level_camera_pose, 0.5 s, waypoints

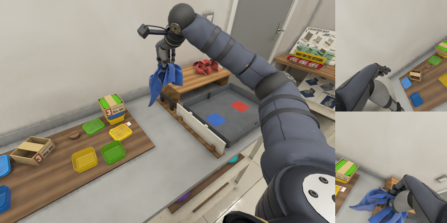R -19 265 580, -3 100 8, -35 -9 93, 1, tips 15 35 125, 22 51 126, 2 50 126, -13 48 122, -27 49 109. L -501 96 209, 0 100 0, 56 0 -83, 96, tips 15 12 123, 21 -106 124, 4 -106 125, -13 -107 122, -28 -104 102. Base. Head -34 40. Camera 563, 0 64 77, 100 0 0
R495566395497600508465491593001t500500500i500500500m500500500r500500500l500500500 L375524302500600500556500417096t500500500i500500500m500500500r500500500l500500500 B500500500 E500500

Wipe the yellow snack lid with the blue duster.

R494566395497600508465491593000t505543477i495475487m504488494r500499499 L374524302500600500556500417096 B500500483
